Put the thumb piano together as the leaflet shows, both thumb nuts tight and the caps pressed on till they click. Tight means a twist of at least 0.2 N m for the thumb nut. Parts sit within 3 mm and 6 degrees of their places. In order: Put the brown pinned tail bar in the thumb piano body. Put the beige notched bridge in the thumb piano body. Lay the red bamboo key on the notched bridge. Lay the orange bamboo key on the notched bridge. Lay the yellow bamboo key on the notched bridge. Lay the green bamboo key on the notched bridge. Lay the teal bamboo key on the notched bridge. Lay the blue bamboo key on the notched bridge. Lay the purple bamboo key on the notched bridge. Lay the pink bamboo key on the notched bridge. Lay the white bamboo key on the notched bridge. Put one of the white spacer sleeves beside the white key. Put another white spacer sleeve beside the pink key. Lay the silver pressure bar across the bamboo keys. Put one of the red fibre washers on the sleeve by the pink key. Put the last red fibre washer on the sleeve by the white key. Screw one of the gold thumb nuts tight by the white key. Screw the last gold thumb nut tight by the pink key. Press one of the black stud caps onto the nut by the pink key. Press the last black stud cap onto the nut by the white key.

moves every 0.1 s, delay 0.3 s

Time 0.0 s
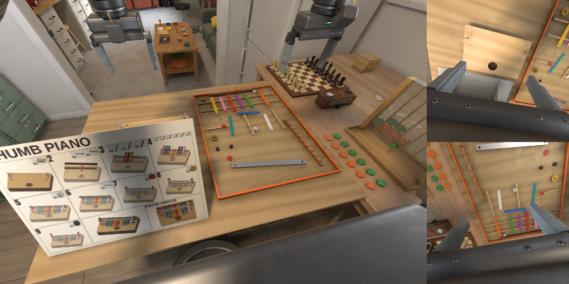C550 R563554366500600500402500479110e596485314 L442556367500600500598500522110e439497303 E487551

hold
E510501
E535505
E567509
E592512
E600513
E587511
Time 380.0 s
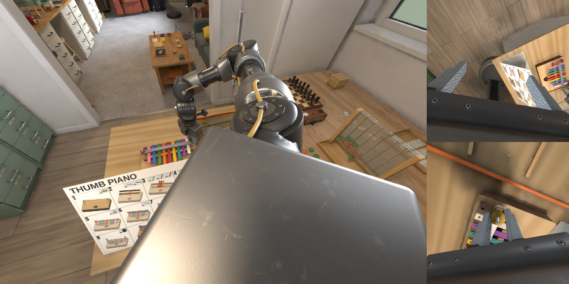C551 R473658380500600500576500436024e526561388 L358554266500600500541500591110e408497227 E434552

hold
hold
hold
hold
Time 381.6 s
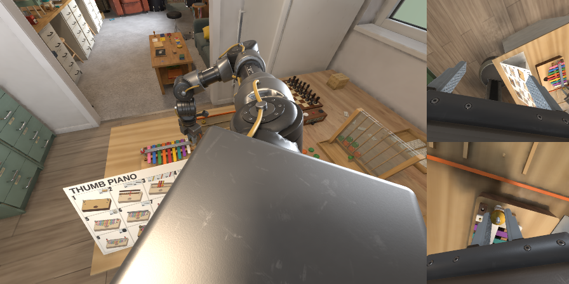C551 R473658380500600500570500429024e526561388 L358554266500600500541500591110e408497227 E434552

R500500500500507500500
hold
hold
hold
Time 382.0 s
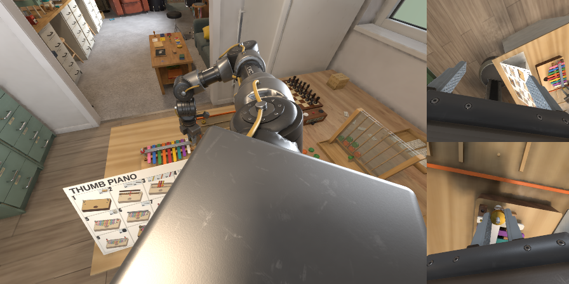C551 R473658380500600500562500422024e526562388 L358554266500600500541500591110e408497227 E434552

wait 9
R500500500500501500515
hold
hold
hold
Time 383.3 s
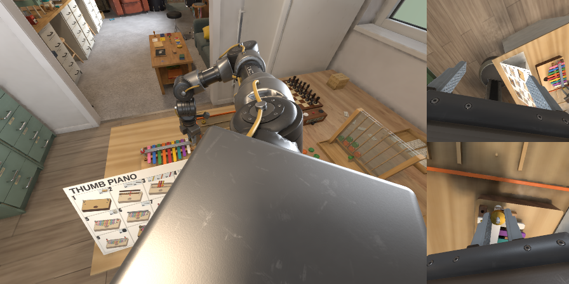C551 R473658380500600500560500420024e526562388 L358554266500600500541500591110e408497227 E434552

hold
hold
R499490499500498501500
R499479500500495501500
R502473505500491500500
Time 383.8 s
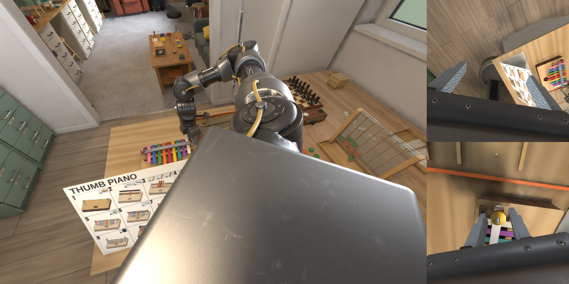C551 R473658380500600500559500420039e526562388 L358554266500600500541500591110e408497227 E434552

R504474512500487500500
R505485518500484500500
R506496523500483500500
R506503525500482500500
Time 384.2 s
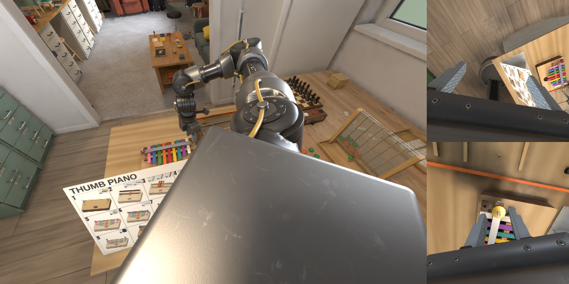C551 R473651381500600500565500424039e528559388 L358554266500600500541500591110e408497227 E434552

R505504526500481500500
R506504525500481500500
R506503525501481500500
R506503525501482500500
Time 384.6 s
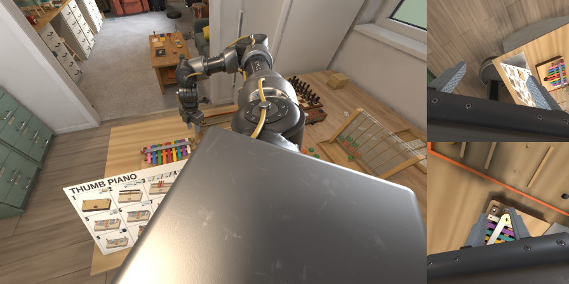C551 R475648390499600500581500442039e532557388 L358554266500600500541500591110e408497227 E434552

R506504525501481500500
R505504525500481500500
R505504524500481500500
R505503524501482500500e494497501
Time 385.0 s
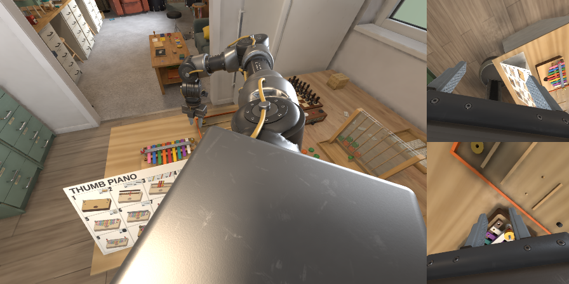C551 R478649400500600500594500466039e532557388 L358554266500600500541500591110e408497227 E434552

R506503524501482500500
R505504525501481500500
R506508524500482500500
R506514525500482500500
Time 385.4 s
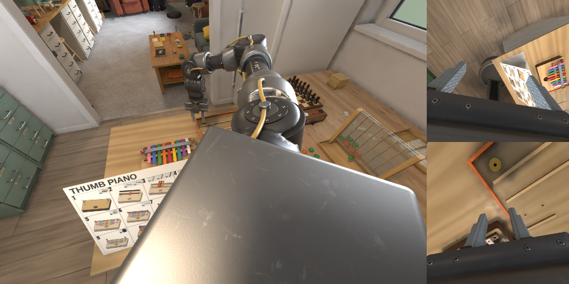C551 R480651409500600499599500490039e530557388 L358554266500600500541500591110e408496227 E434552

R506519524501482500500
R505524522501483500500
R505526518501486500500
R503522511501492500500
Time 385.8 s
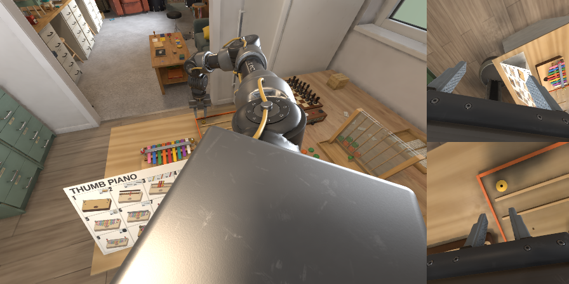C551 R482655421500600499598500519039e525558388 L358555266500600500541500591110e408497227 E434552

R502516505
R500509501
hold
R500500500500500500500
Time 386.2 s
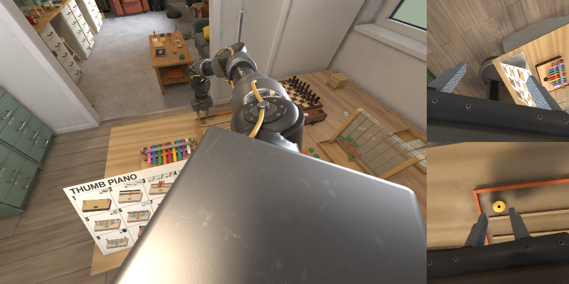C551 R484665428500600500592500538039e518564387 L358555266500600500541500591110e408497227 E434552

hold
hold
R501502499
R502505499500500500503
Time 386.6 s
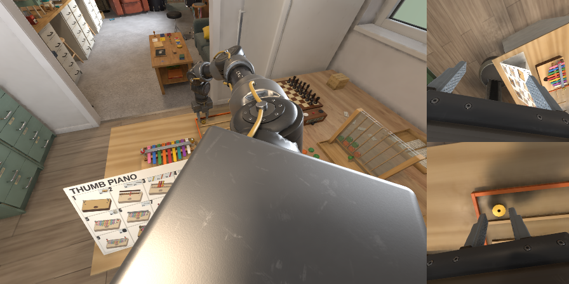C551 R484667429500600500592500538039e516566387 L358555266500600500541500591110e408497227 E434552

R502509499
R501511499500499500495
R501511500
R501509500
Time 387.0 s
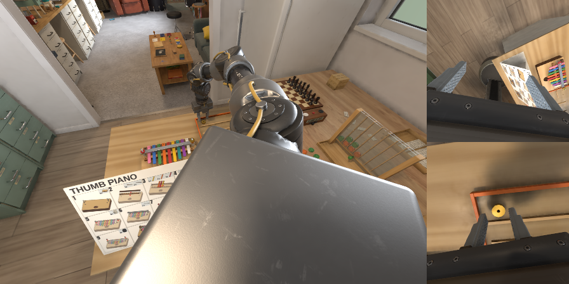C551 R485668429500600500592500538042e516566387 L358555266500600500541500591110e408497227 E434552

R501507500500500500506
R500505500
hold
hold
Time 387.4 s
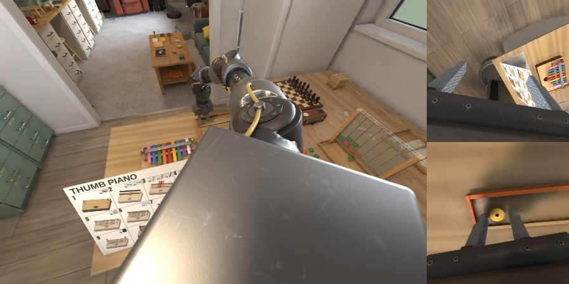C551 R485673429500600500592500539037e515569386 L358555266500600500541500591110e408497227 E434552

hold
R500500499500501500462
hold
R500499500
hold
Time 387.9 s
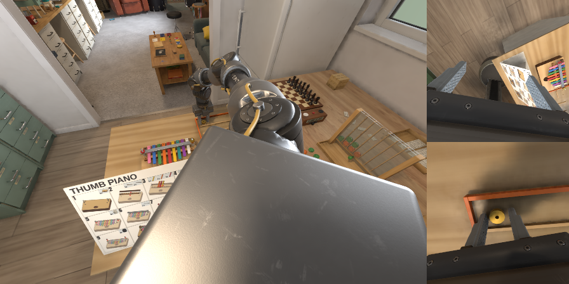C551 R485674429500600500592500539037e514570386 L358555266500600500541500591110e408497227 E434552

hold
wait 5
R500490500501496500500
R500479499501491500500
R499471497500486500500
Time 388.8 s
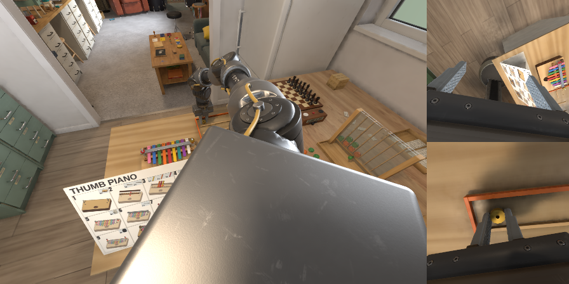C551 R485674429500600500592500538025e514570386 L358555266500600500541500591110e408497227 E434552

R496470493499483500500
R491475490500482500500
R486482486500482500500
R482488484500482500500
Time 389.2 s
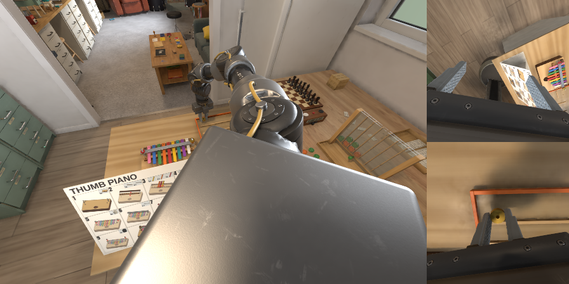C551 R485667428500600501587500549025e518565387 L358555266500600500541500591110e408497227 E434552

R482491483500482500500
R482492483500481500500
R482493483499482500500
R481493483499482500500
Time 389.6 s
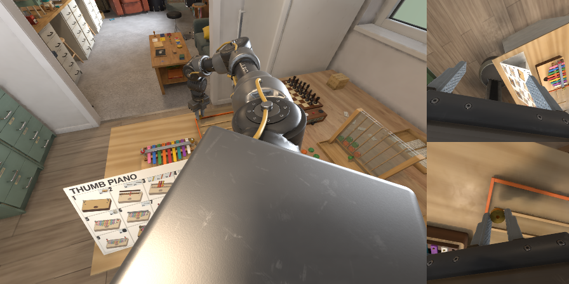C551 R480659423500600501572500570025e520559388 L358555266500600500541500591110e408497227 E434552

R481493483500481500500
R481493483500481500500
R482493482500482500500e489493501
R482492483500482500500
